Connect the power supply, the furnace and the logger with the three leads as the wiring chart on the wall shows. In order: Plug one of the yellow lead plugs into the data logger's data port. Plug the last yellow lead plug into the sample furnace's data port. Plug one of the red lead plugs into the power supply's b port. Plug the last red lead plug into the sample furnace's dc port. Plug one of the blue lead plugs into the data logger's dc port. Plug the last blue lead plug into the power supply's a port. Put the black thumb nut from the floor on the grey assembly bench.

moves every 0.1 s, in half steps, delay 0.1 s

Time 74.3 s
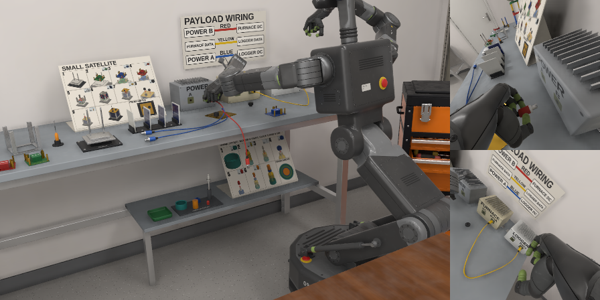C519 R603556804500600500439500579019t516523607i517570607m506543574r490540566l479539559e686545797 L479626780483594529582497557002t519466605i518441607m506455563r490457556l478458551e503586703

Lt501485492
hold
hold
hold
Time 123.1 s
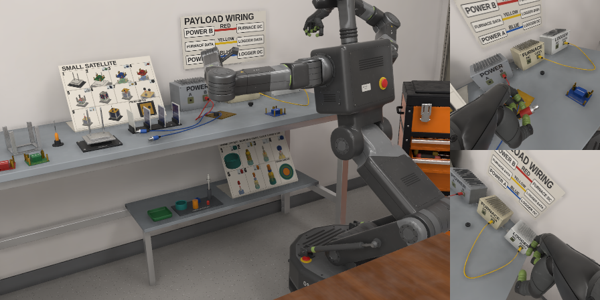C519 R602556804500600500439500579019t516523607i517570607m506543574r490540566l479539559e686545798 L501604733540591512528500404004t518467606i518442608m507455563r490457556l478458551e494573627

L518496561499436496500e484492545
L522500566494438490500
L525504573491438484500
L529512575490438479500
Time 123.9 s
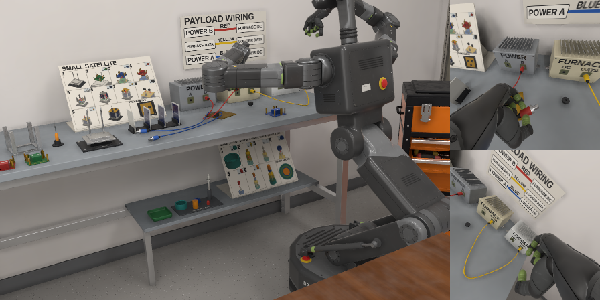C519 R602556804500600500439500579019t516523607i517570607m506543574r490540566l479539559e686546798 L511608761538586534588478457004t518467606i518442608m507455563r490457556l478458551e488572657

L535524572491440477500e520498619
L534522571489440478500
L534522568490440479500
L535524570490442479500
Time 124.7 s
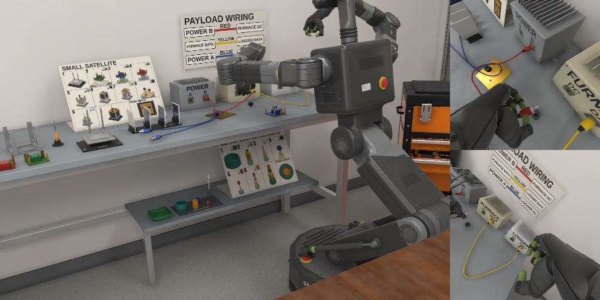C519 R603556804500600500439500579019t516523607i517570607m506543574r490540566l479539559e686545797 L523618791528582549581452534004t518467606i518442608m507455563r490457556l478458551e501574701

L495518541e527502535
L487520537
L483520535i504518487
L482520531
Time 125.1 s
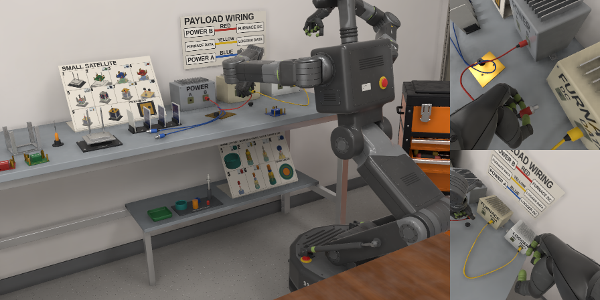C519 R603556804500600500439500579019t516523607i517570607m506543574r490540566l479539559e686545797 L522622799528582550577450540004t518467606i518442608m507455563r490457556l478458551e507575709

L484518527
L490510516501500502500
L497502505
hold
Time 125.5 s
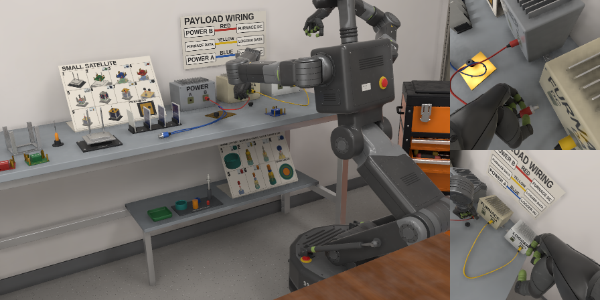C519 R603556804500600500439500579019t516523607i517570607m506543574r490540566l479539559e686545797 L520626804528582550577450540004t518467606i518442608m507455563r490457556l478458551e510577713

hold
hold
hold
L499496496
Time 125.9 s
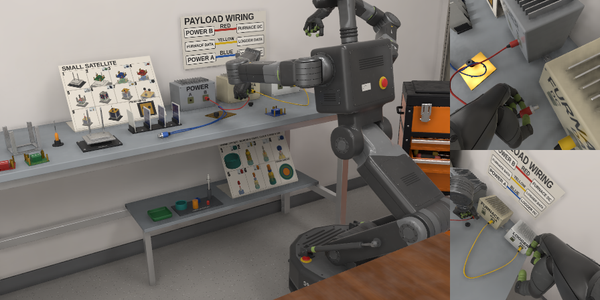C519 R603556804500600500439500579019t516523607i517570607m506543574r490540566l479539559e686545797 L520625804527582551577450540004t518467606i518442608m507455563r490457556l478458551e510577713

hold
L499496496
hold
hold
L494496508
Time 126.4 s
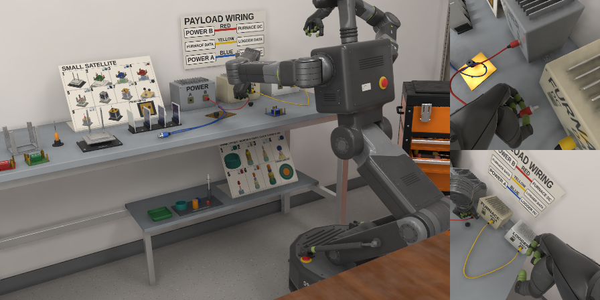C519 R603556804500600500439500579019t516523607i517570607m506543574r490540566l479539559e686545797 L520625804527582551577450540004t518467606i518442608m507455563r490457556l478458551e510577712

L487496519499500498500
L484494524
L485496523
L488496520500500500500
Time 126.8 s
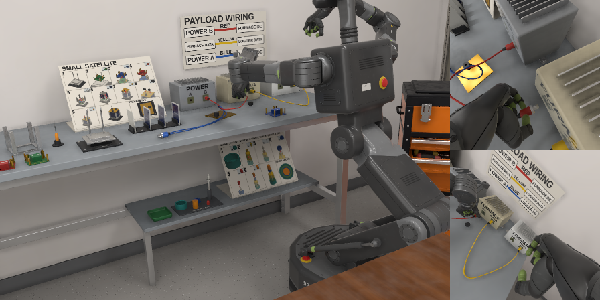C519 R603556804500600500439500579019t516523607i517570607m506543574r490540566l479539559e686545797 L517625808528582550577450540004t518467606i518442608m507455563r490457556l478458551e512576715

L492498515t502485493i504518486
L493498511
L494498508
L495498507
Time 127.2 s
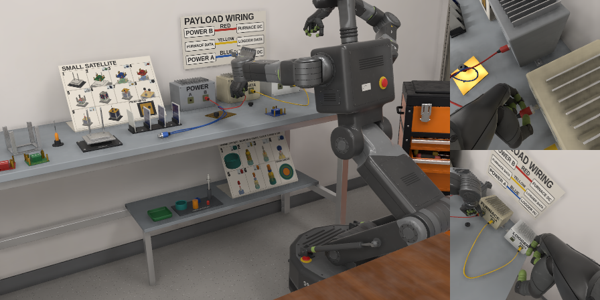C519 R603556804500600500439500579019t516523607i517570607m506543574r490540566l479539559e686545797 L516625811528582550577450540004t518467607i519442608m507455563r490457556l478458551e516576718

L495498504
L497498503
hold
hold
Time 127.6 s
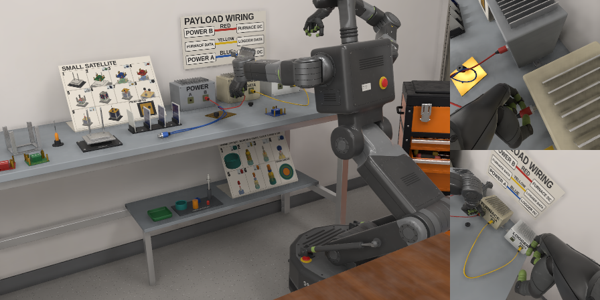C519 R603556804500600500439500579019t516523607i517570607m506543574r490540566l479539559e686545797 L515625812528582550577450540004t518467607i519442608m507455563r490457556l478458551e517576719

hold
L497496503
L495496507
L492496509
L492496512
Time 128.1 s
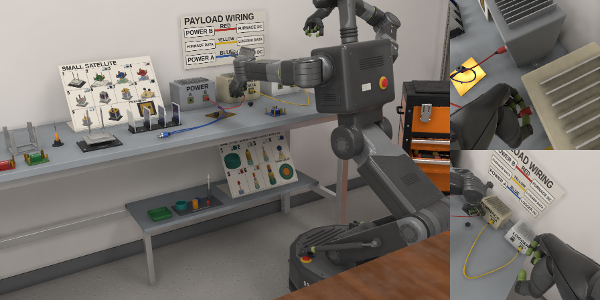C519 R603556804500600500439500579019t516523607i517570607m506543574r490540566l479539559e686545797 L515625813528582549577450540004t517467606i518442608m507455563r490457556l478458551e518576720

L490496513
L492498515
L492498515
L493496511
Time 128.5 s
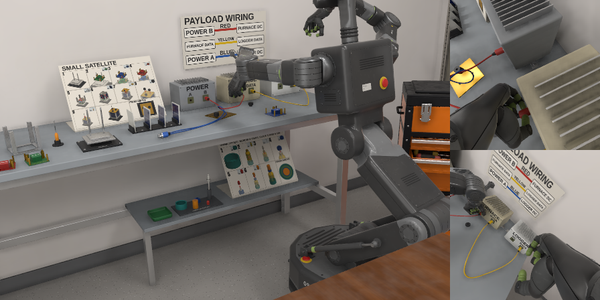C519 R603556804500600500439500579019t516523607i517570607m506543574r490540566l479539559e686545797 L514625815528582549577450540003t516467606i518442608m507455563r490457556l478458551e520575722

L492496509t504484490i504517489
hold
L496496501
L497498497
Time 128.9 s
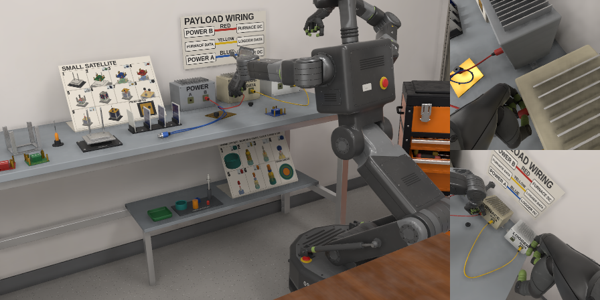C519 R603556803500600500439500579019t516523607i517570607m506543574r490540566l479539559e686545797 L514625815528582549577450540003t515466606i518441608m507455563r490457556l478458551e521575723

L499498496
hold
hold
hold
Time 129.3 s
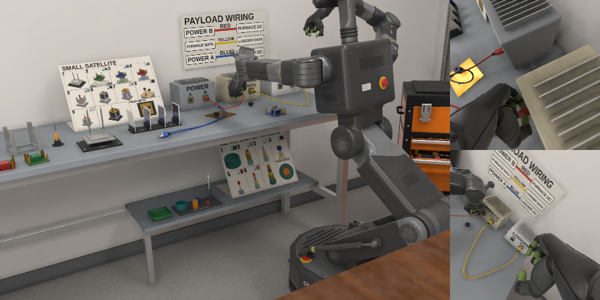C519 R603556804500600500439500579019t516523607i517570607m506543574r490540566l479539559e686545797 L514625815528582550577450540003t516466606i518441608m507455563r490457556l478458551e520576722

hold
L497498497
L499498496
hold
hold
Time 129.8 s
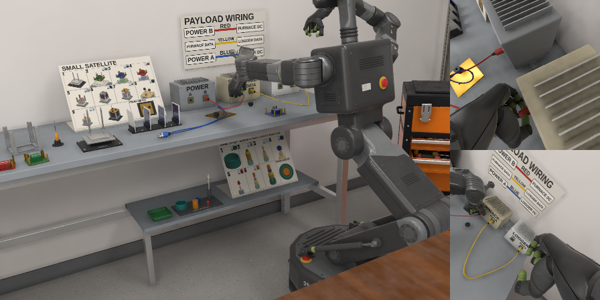C519 R603556804500600500439500579019t516523607i517570607m506543574r490540566l479539559e686545797 L514625815528582550577450540003t516466606i518442608m507455563r490457556l478458551e520576722

hold
L497498497t502488494i503513492
Lt501496498i501505498
Lt500501500i500499500
Lt500502500i500499500
Lt500502500i500498499
Lt500502500
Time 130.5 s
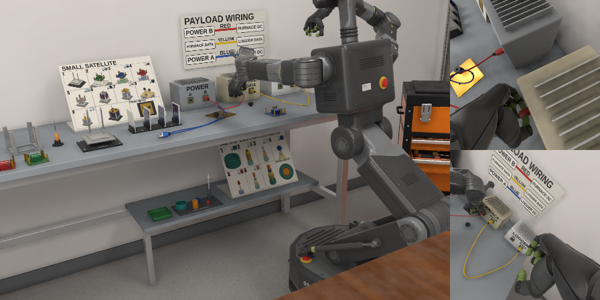C519 R603556804500600500439500579019t516523607i517570607m506543574r490540566l479539559e686545797 L513625815528582550577450540006t516469606i518440608m507455563r490457556l478458551e520575722

Lt500505500i499493500m500501502r500501501l500501501
Lt500509500i499491500m500501505r500501502l500500503
Lt500509501m500500506r500502506l500501504
Lt501503500m499500506r500501504l501503504
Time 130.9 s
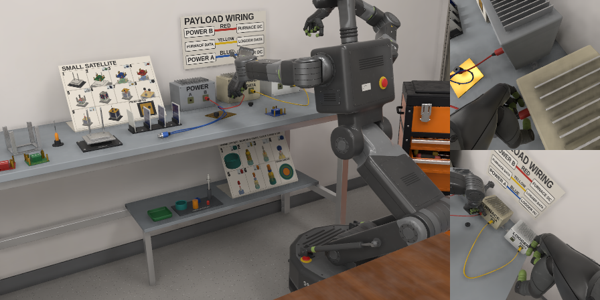C519 R603556804500600500439500579019t516523607i517570607m506543574r490540566l479539559e686545797 L513625815528582550577450540017t516476606i517432608m507456566r490458557l478459553e519576722

L502492496t501499500m499500505r500503504l501502505
L507472484500502500500m500501505r500502503
L513448466498506501500m500501503r500501503e471472478
L508428438494520505500l500500502e451460458
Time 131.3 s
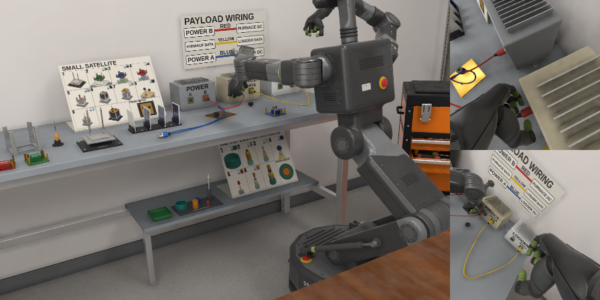C519 R603556804500600500439500579019t516523607i517570607m506543574r490540566l479539559e686545797 L514622813528582549577450539019t517477607i517430608m506456573r490461563l478461558e519575721

L497418416489536509500r500500502e441456443
L483416399486546512500r500499501e438458430
L473416391485552513500r500499501e440456420
L468420388485554516500r500499501
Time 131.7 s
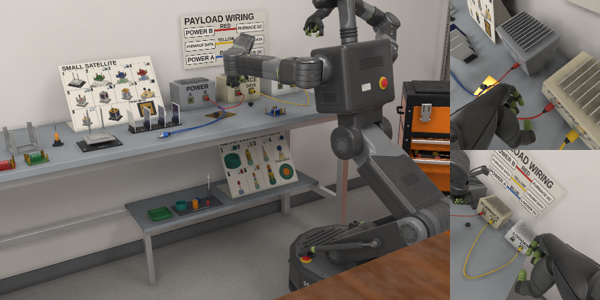C519 R603556804500600500439500579019t516523607i517570607m506543574r490540566l479539559e686545797 L513607796532587536588458523018t517476607i517430608m506457574r490460565l478461560e507567710

R498500494t500498499i499503500 L465424388486554517500
R484510482498498504500t499492501i499509501 L462424388487554519500
R465524464494496508500t498487508i498514509 L462426388489552518500
R443538446490494513500t499486514i499512514 L465424388491552518500
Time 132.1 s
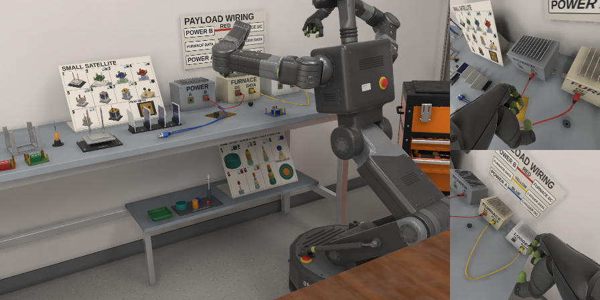C519 R601558802499600499438500579027t516518608i516576609m506543574r490540566l479539559e686545798 L506592773530594517595471492018t517476607i517430608m506457574r490460566l478461560e497559692

R427546433487490516500t499490511 L465422388493552519500e475470393
R421554423484488519500t498496506i500504505 L465422388496552520500
R419556420483488520500t500499501 L465424388497552521500
R419558420483490520500t500500501e450516516 L464426386500552521500
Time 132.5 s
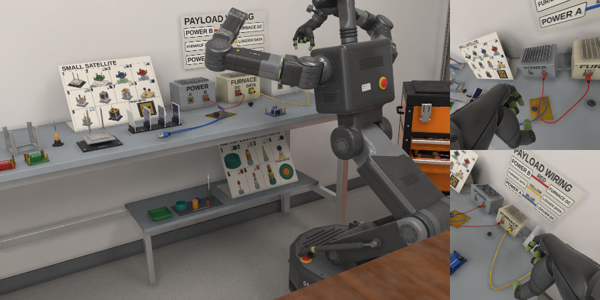C519 R586568788488599490433500574044t514506621i515588622m506543574r490540566l479539559e679548800 L498578751521598504590482460018t517476607i517430608m506457574r490460566l478461560e491554671

R419556420481490518500t501499500 L465424385500552521500
R421552423481490518500 L467428387501550520500
R426548429483490517500 L470434397503548519500
R442540444486492514500 L476448416504538515500
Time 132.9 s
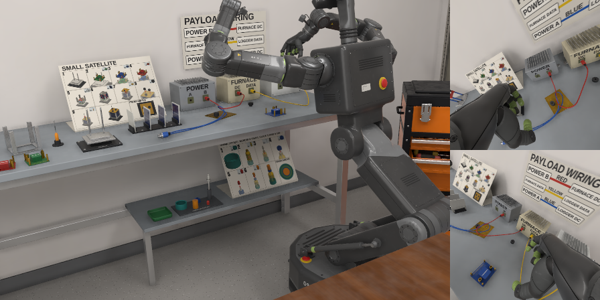C519 R569578773477595477428500569045t515506621i515588622m506543574r490540566l479539559e668551804 L490564728507600500572495431018t517476607i517430608m506457574r490460566l478461560e490554649

R460528463491494511500 L485462439503526510500
R482514481t499500500 L495478470501514504500
L502490490
hold
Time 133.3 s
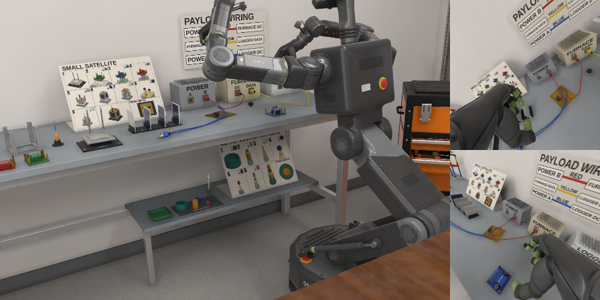C519 R561584765473592471426500567045t515505621i515588622m506543574r490540566l479539559e659556805 L486557718501600502560501420018t517476607i517430608m506457574r490460566l478461560e492557637

Rt501500500
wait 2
Rt499500500
L506498500
hold
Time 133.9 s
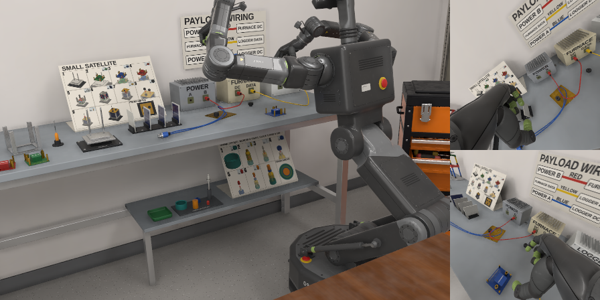C519 R561584765473592471426500567045t515506621i515588622m506543574r490540566l479539559e659556805 L487558718501600501560500420018t517476607i517430608m506457574r490460566l478461560e492557637

Rt499500500
hold
L503496500
hold
B500501500
B500505499
B500512498
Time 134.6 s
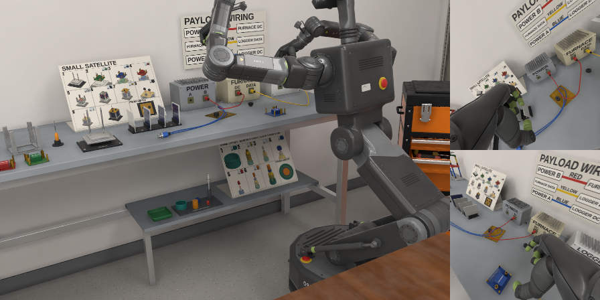C519 R561584765473592471426500567045t514506621i515588622m506543574r490540566l479539559e659556805 L487557718501600501560500420018t517476607i517430608m506457574r490460566l478461560e492556637

B499519497
B499525496
B499531495
B500536495
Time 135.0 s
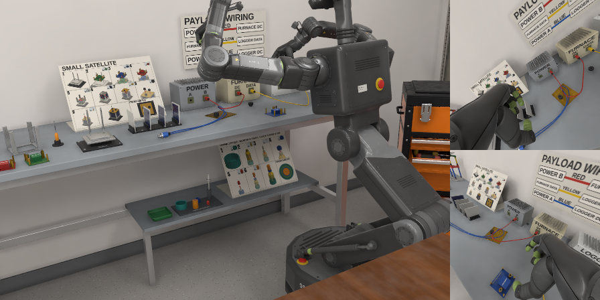C519 R557584762473592471426500568045t514506621i515588622m506543574r490540566l479539559e655556800 L482557715501600501560500420018t517476607i517430608m506457574r490460566l478461560e486556634

R499498498 B499541494
B499546493
B499551491
B499555491
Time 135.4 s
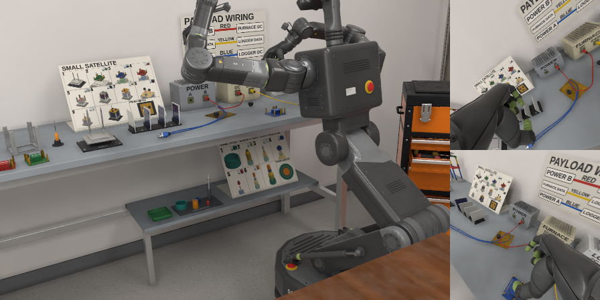C519 R545584753472592471427500569045t514506621i515588622m506543574r490540566l479539559e643556789 L469557707501600501558500419018t517476607i517430608m506457574r490460566l478461560e472556626

B499559491
B499562491
B499565490
B498567489
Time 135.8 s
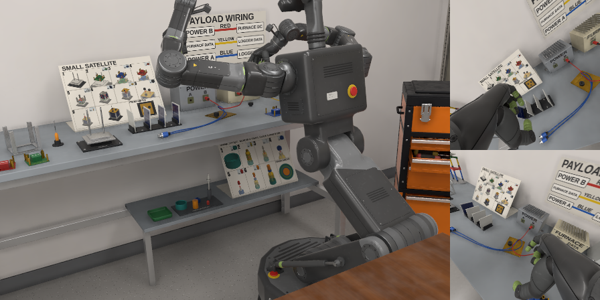C519 R527583740471592472429500571045t514506621i515588622m506543574r490540566l479539559e627556774 L450557696501600501556500417018t517476607i517430608m506457574r490460566l478461560e451556615

B498569489
B499569489
B499569489
B499569489
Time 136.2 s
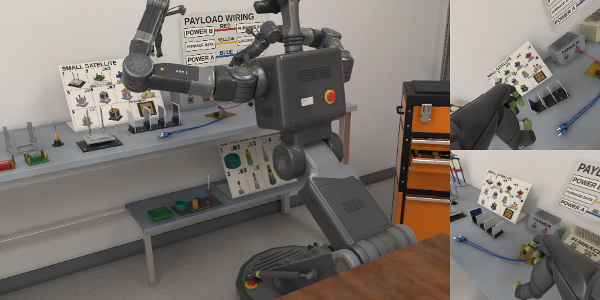C519 R507583725471592473432500573045t514506621i515588622m506543574r490540566l479539559e607556756 L428557683501600501553500415018t517476607i517430608m506457574r490460566l478461560e426556603

B499569489
B499568490
B498565490
B498563490
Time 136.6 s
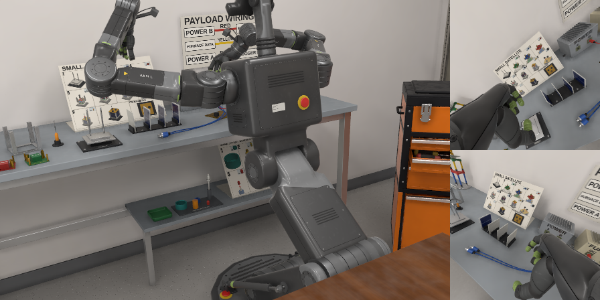C519 R485584711470592474434500575045t514506621i515588622m506543574r490540566l479539559e587556739 L405558672502600501551500414018t517476607i517430608m506457574r490460566l478461560e401556592

B499559490
B499555491
B499551492
B499547493
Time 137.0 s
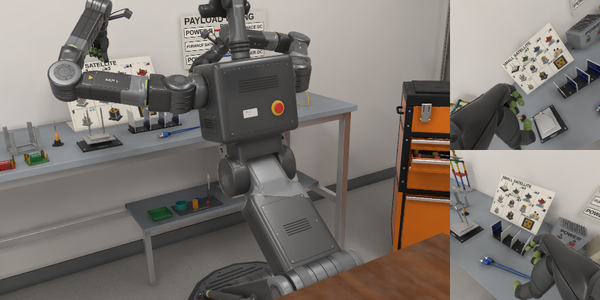C519 R466583699469592475436500577045t514506621i515588622m506543574r490540566l479539559e569556724 L385557663502600501548500412018t517476607i517430608m506457574r490460566l478461560e379556583

B499543494
B499538494
B499531495
B499525496
